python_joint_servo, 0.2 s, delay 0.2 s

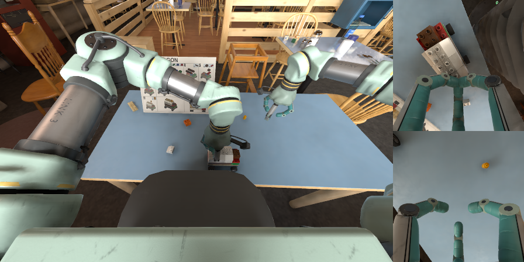R joints 102 51 -107 89 -113 98 -131, 535 -346 849, 0 0 -100, 73 -69 0, 40, tips 0 -28 133, 24 14 133, -25 14 133. L joints 102 1 -104 111 -109 87 -98, 351 -70 833, 0 0 -100, -100 1 0, 0, tips 0 6 132, 6 -3 132, -6 -4 132. Torso joints 254. Base. Head 0 52. Camera 101 -2 1282, 62 0 -79, 0 -100 0
right.servo_j([1.780, 0.888, -1.875, 1.545, -1.964, 1.716, -2.282])
right.gripper.move(0.040)
right.move_thumb(0.000, -0.028, 0.133)
right.move_index(0.024, 0.014, 0.133)
right.move_middle(-0.025, 0.014, 0.133)
left.servo_j([1.786, 0.022, -1.814, 1.944, -1.896, 1.511, -1.708])
left.gripper.move(0.000)
left.move_thumb(0.000, 0.006, 0.132)
left.move_index(0.006, -0.003, 0.132)
left.move_middle(-0.006, -0.004, 0.132)
torso.move(0.254)
base.move(0.000, 0.000, 0.000)
head.move(-0.001, 0.901)

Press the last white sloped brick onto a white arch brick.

right.move_middle(-0.024, 0.014, 0.133)
left.servo_j([1.796, 0.030, -1.807, 1.947, -1.886, 1.518, -1.709])
left.move_thumb(0.000, 0.007, 0.130)
left.move_index(0.004, -0.002, 0.127)
left.move_middle(-0.004, -0.003, 0.128)
head.move(0.002, 0.900)
